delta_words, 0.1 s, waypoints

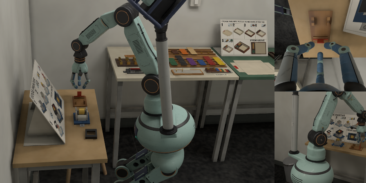R -258 981 1927, 0 100 0, -94 0 33, 30, tips 0 -27 147, 18 10 147, -18 10 147. Base. Camera 1070, 4 46 89, 100 -8 0

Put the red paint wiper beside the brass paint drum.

R right 0 tipaway 0 close 1t500503500i500501500m500500500 B500500500
